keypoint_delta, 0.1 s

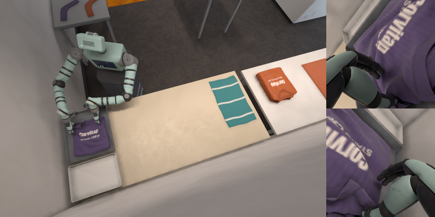R -737 1359 298, 0 100 -1, 6 -1 -100, 54, tips 13 6 105, 18 73 105, 3 73 105. L -548 1374 390, 0 100 1, -23 -1 97, 43, tips 12 -12 105, 18 -67 105, 3 -68 105. Base. Camera 1430, 2 94 34, 100 -3 0

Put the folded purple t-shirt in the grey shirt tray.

R500502501500500495499500504t500500500i500500500m500499500 L498500502499499505501500496t500502500i500498500m500498500 B500500500
